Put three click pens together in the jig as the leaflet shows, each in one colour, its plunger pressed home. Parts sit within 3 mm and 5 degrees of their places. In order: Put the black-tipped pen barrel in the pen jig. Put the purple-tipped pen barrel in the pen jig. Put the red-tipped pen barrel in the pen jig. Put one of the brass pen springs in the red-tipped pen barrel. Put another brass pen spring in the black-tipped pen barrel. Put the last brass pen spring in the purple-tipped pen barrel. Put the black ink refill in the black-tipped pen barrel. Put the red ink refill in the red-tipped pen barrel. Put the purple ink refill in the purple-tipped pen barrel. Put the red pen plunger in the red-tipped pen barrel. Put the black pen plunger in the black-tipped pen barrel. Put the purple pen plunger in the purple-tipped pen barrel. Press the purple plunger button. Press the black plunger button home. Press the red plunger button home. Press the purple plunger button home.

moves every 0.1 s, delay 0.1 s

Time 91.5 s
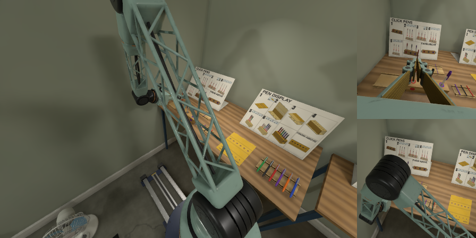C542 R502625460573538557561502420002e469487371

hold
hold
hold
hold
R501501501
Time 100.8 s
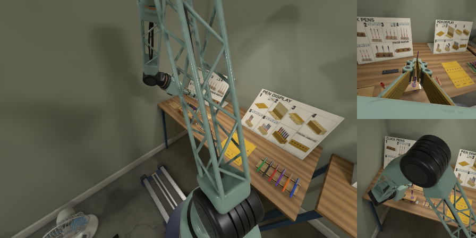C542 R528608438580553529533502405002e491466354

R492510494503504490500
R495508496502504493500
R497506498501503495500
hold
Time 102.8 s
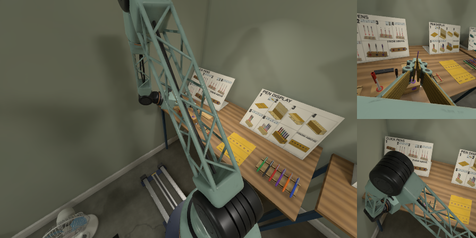C542 R524625435589538525526502403002e473487372

hold
hold
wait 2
R500501501
R500501501500500500514
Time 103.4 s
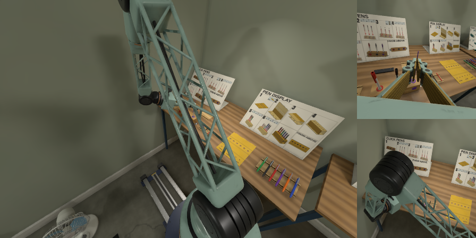C542 R524625435589538525526502404002e473486373

R500500500500500500510
hold
hold
hold
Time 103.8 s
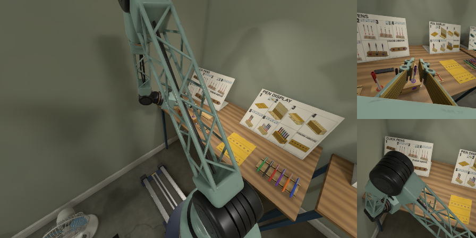C542 R524625435589538525526502404016e473487373

hold
hold
R500499500
R499497500
R500494498499500501500
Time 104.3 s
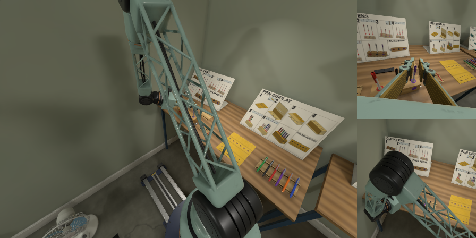C542 R524625435589538525526502404016e473486372

R501493496499499504500
R504494493497498508500
R507497491495497511500
R511500490494497514500
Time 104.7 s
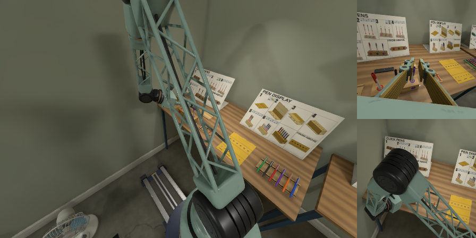C542 R525623433586544525528502404016e477481368

R513502489493497516500
R513503488492497518500
R512503489492497518500
R513503488493497518500
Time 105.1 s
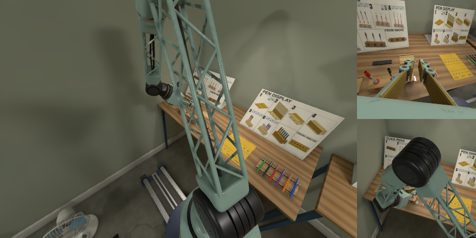C542 R530624429574563524532499405016e492468357

R513503488493496518500
R513502487492496518500
R512502488492497518500
R512503488492497518500
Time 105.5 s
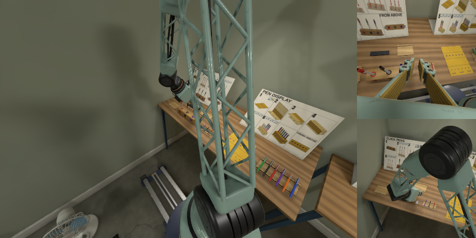C542 R536625424555581521538497408016e509458346

R513504489492497518500
R512503490493497517500
R511504491493497515500
R510505491493498514500
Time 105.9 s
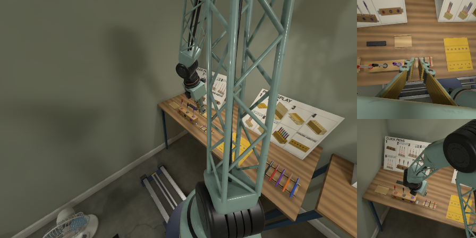C542 R541627420533593514543498410016e523453338

R510508494492498513500
R510509495492498513500
R509511495491498514500
R510512494490498515500
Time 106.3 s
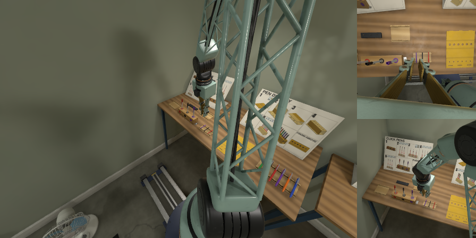C542 R546630417515599505547497412016e533453339

R510513495490497515500
R510513495489497515500
R510513495489498515500
R510513494489498516500
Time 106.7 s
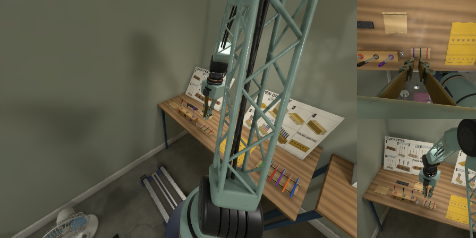C542 R550635415493599491551495414016e544458349

R511513494490497516500
R512513494490497515500
R511513494489498515500
R510513495489498516500
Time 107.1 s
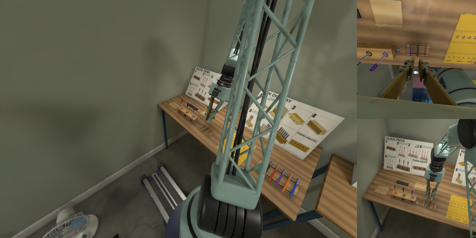C542 R555641413472593476555495417016e558468362

R510513495489498516500
R511513494489498515500
R511513493489497515500
R511514494489497515500
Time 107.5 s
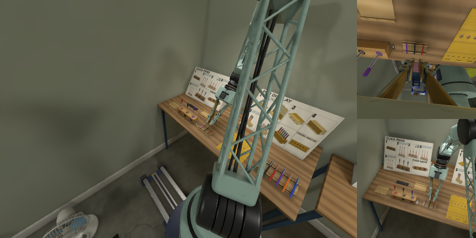C542 R559647411454580462559495419016e573482376

R509514495491498513500
R507514495492498510500
R503514495494499507500
R501516497
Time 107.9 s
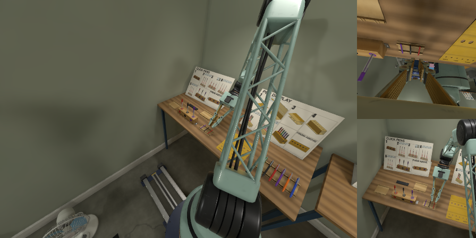C542 R563653409442564451562496422016e585498388

R500515497499500501500
R499515499
R500514500
R499511499
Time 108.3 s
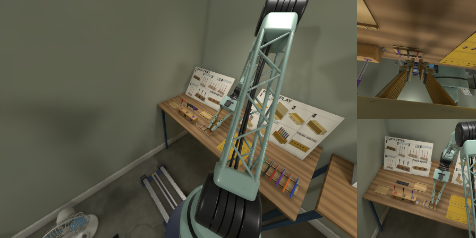C542 R563660408439561449562496422016e588505393

R500508499
R500505500
R500503500
hold
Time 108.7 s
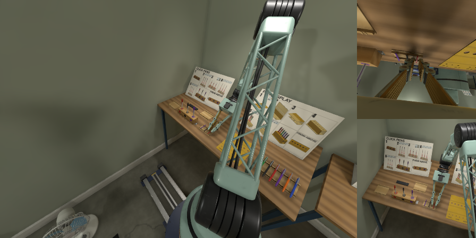C542 R563663408439561449562496422016e589508395

hold
hold
R500500500500500500484
hold
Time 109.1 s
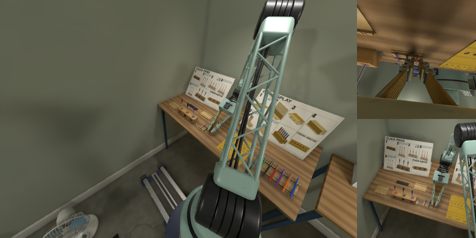C542 R563664408440561449562496422016e589508395

hold
hold
hold
hold
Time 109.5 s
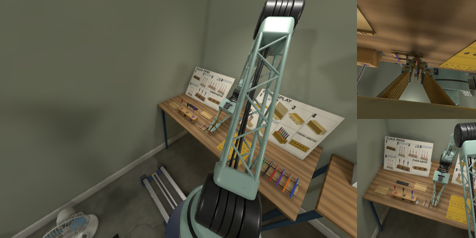C542 R563664408440561449562496422005e589508395

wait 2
R500497500
R500493500
R500487501
R498482502501499498500
R495477504503499496500
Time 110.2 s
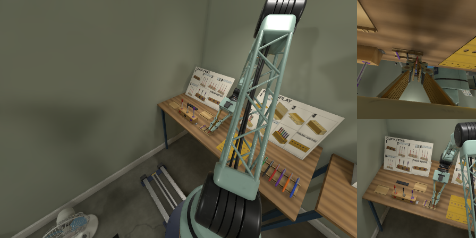C542 R563661408440561449562496422005e588506393

R492472506506500493500
R489469509508500490500
R486468511510500488500
R485468512511500486500
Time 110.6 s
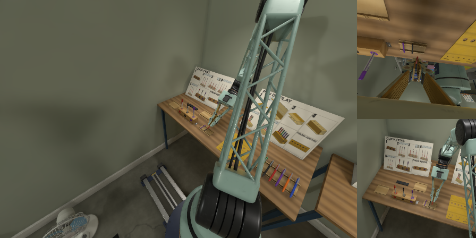C542 R560649411446571454562496422005e579491384

R485467512512500486500
R485467512512500486500
R485467512512500486500
R483469513512500486500
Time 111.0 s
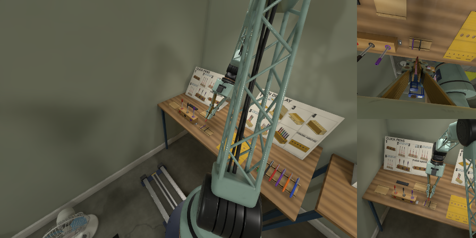C542 R554635416463587467562496421005e562471367

R482471514511500486500
R480477519511500486500
R477484522512500486500
R474490525512500486500
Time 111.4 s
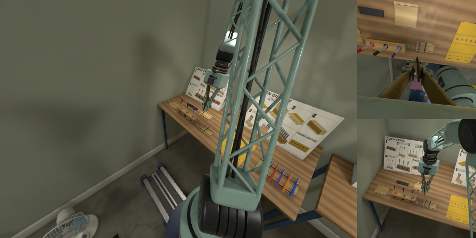C542 R546622422482597482561496421005e546459350

R472493528513500486500
R471496530513500486500
R470496529513500486500
R470496529513500486500
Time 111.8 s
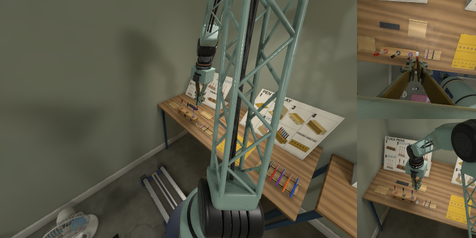C542 R534618433503600498560497420005e532455344

R470497528513499486500
R471497528513499486500
R471497528513499486500
R471497529513500486500
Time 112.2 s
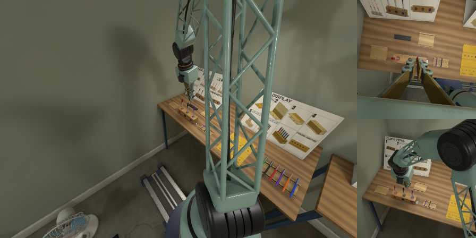C542 R521616445523596515560498420005e519456344

R472497529513500486500
R474498527512499486500
R477499523511499488500
R484503517508500491500
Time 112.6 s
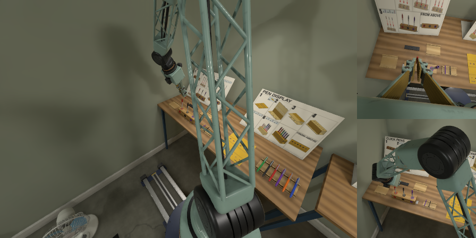C542 R509614456541586530560499420005e505461349

R491506510505500494500
R497510505
R499511501
R500511500
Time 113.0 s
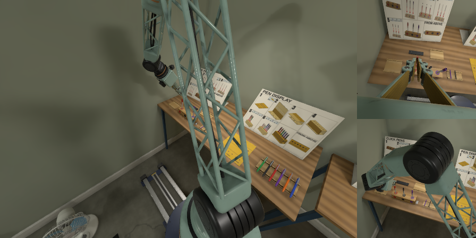C542 R504616461549579536559500420005e497465354

R500509500
R500507500
R500504500
hold
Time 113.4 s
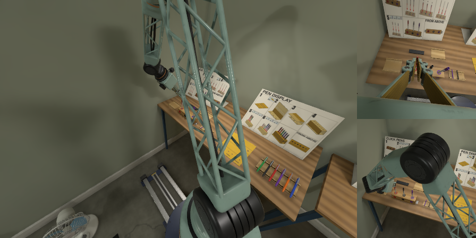C542 R504620461549579536560500420005e495467356

hold
hold
R501501499
R501502499
hold
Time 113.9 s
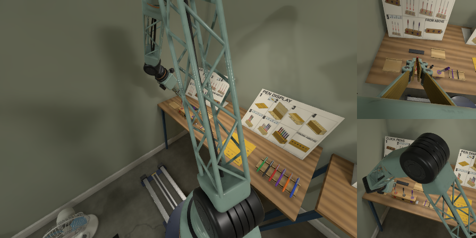C542 R504621461549579536560500420005e495467357

hold
R500500499
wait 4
R499500501
hold
R500501500
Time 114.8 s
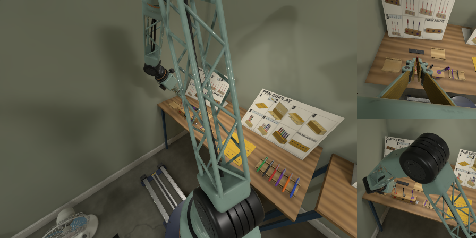C542 R504621461549579536560500420005e495467357

R500501500
R500502500
R500502500
R500502500
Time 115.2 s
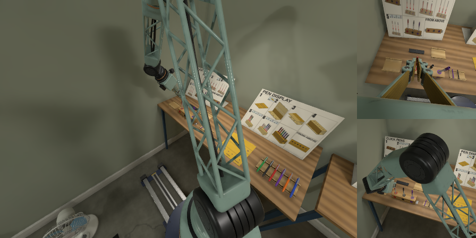C542 R503621461549579536560500420005e495467357

R500502500
R500501500
hold
hold
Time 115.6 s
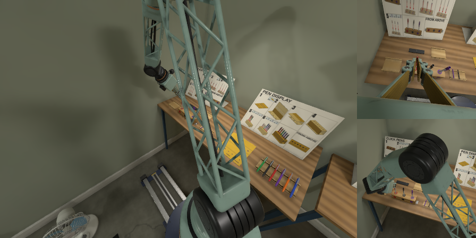C542 R504622461549579536560500420005e495468358

R500501500
R500503500
R500504500
R500505500
R500506500
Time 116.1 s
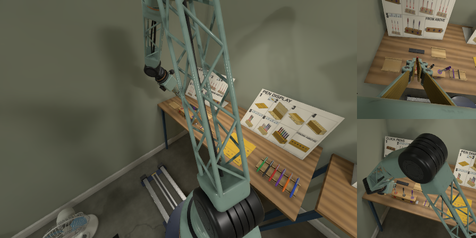C542 R504623461549579536560500420005e495468358

R500507500
R500506500
R499505500
R499504500
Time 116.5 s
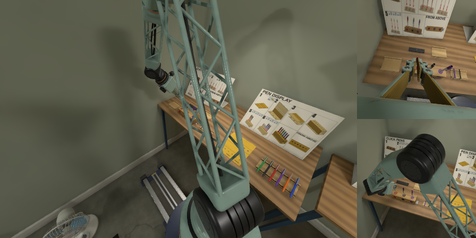C542 R504626461549579536560500420005e494469360

R500503500
R500502500
hold
hold
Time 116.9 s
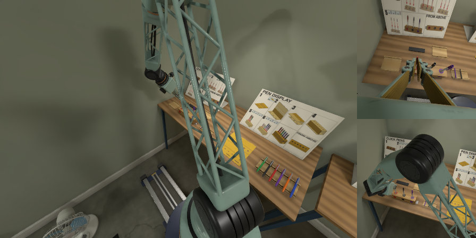C542 R503627461549579536560500420005e494470361

hold
R500500500500500500514
R500500500501500500510
hold
hold
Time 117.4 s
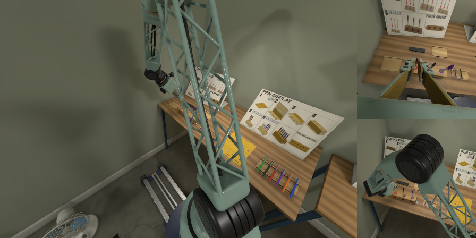C542 R503627461549579537560501420019e493470361

hold
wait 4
R499498499
R497496498
R495491495499500500500
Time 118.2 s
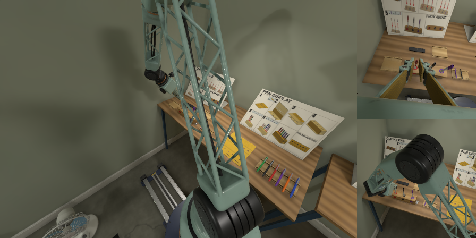C542 R503627461549579537560501420016e493470360

R495488493499500501500
R500487488497500503500
R507490483495500506500
R515494479492500509500
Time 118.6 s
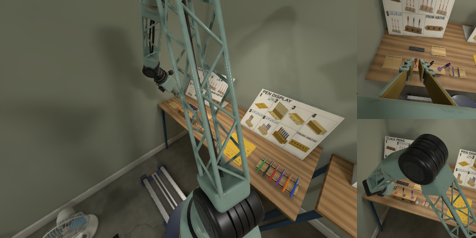C542 R502622458547580536560500420016e495466356

R522496475490500512500
R527499473489500514500
R529499472488500515500
R529500472487501515500
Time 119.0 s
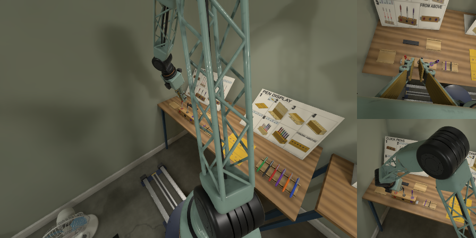C542 R510621448534590526560500420016e507459348

R529499473487501514500
R528499473487500514500
R528499472487500514500
R529500472487501515500
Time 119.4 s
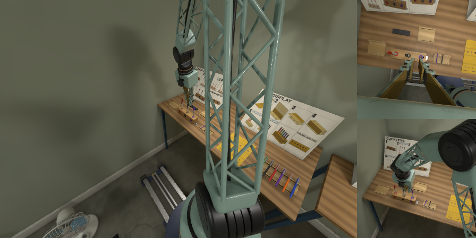C542 R522621437515598511561499420016e522455342

R529502473487501515500
R527505476487500514500
R524509480487500514500
R521514485487500514500
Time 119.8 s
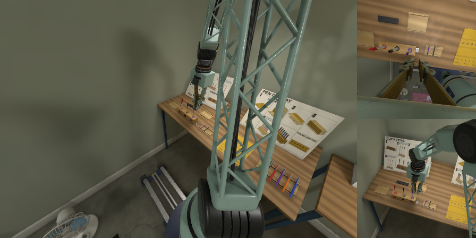C542 R534622426495600494561499421016e535455343

R519518489487500514500
R517522492487500513500
R518524494488500513500
R518526494488500514500
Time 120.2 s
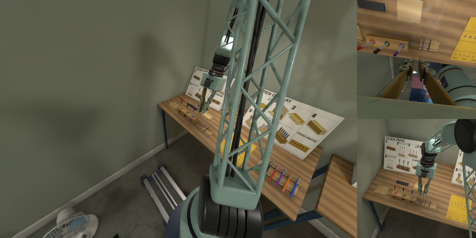C542 R543629421475594478561498421016e548463357

R518526494488500514500
R517526495488500514500
R516525495488500514500
R517525495489500513500
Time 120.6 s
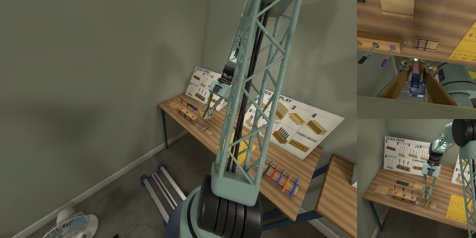C542 R550640418457582463562497421016e564478375

R516523494489500513500
R513522494491500511500
R510522496493500508500
R505518496496500505500
